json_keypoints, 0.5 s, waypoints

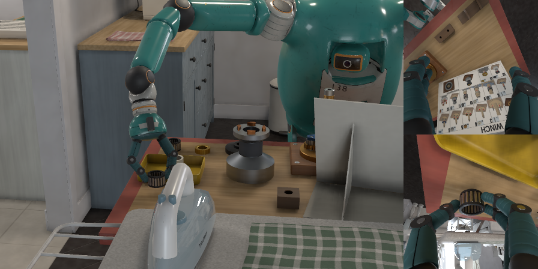R 562 -595 51, 49 15 -86, -29 96 0, 34, tips 0 -26 145, 12 25 146, -12 27 147. L 479 151 303, 0 0 -100, 75 67 0, 126, tips 0 75 145, 12 -74 147, -12 -74 147. Camera 1777 -532 610, -93 4 -35, 4 100 0
{"right": {"points": [503.1, -613.1, 153.6, 569.9, -621.0, 50.6, 553.9, -569.3, 50.5], "thumb": [0.0, -25.6, 145.3], "index": [11.5, 24.8, 146.4], "middle": [-11.5, 26.5, 146.9]}, "left": {"points": [479.1, 151.1, 422.9, 533.7, 199.7, 302.9, 424.8, 102.3, 302.9], "thumb": [0.0, 75.1, 145.4], "index": [11.5, -74.1, 146.5], "middle": [-11.5, -74.1, 146.5]}}

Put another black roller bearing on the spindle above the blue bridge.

{"right": {"points": [450.4, -517.8, 305.0, 513.5, -503.9, 202.0, 493.5, -469.9, 201.9], "thumb": [0.0, -11.1, 141.3], "index": [11.5, 15.0, 143.5], "middle": [-11.5, 14.5, 144.1]}, "left": {"points": [478.9, 151.2, 422.9, 533.5, 199.8, 302.9, 424.6, 102.4, 302.8]}}
